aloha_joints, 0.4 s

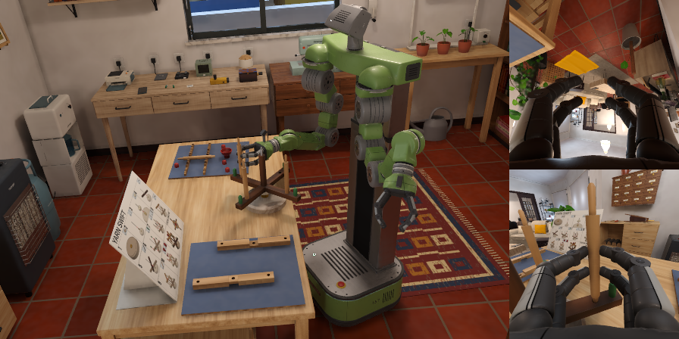R joints -22 -34 30 120 146 31 -74, 533 -53 175, 98 19 0, 19 -98 -1, 12, tips 18 -14 145, 18 14 146, -18 14 146, -18 -14 146. L joints 68 -3 73 74 155 126 29, 356 672 242, 54 47 -70, -66 76 0, 37, tips 19 27 146, 18 -26 146, -18 -26 146, -18 26 147. Torso joints 618. Base. Camera 1081 1455 1032, -32 -81 -50, -91 41 -7
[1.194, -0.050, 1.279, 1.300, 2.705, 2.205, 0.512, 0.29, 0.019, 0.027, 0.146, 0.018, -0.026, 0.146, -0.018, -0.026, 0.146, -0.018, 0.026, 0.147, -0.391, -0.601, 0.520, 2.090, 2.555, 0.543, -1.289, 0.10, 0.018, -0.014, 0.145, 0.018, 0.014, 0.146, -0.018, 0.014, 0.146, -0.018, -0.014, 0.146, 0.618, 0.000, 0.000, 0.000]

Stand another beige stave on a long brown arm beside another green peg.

[1.194, -0.050, 1.279, 1.300, 2.705, 2.205, 0.512, 0.29, 0.019, 0.026, 0.146, 0.018, -0.026, 0.146, -0.018, -0.025, 0.146, -0.018, 0.026, 0.147, -0.394, -0.596, 0.500, 2.081, 2.533, 0.519, -1.253, 0.00, 0.018, -0.001, 0.140, 0.018, -0.006, 0.136, -0.018, -0.006, 0.136, -0.018, 0.007, 0.136, 0.618, 0.000, 0.000, 0.000]
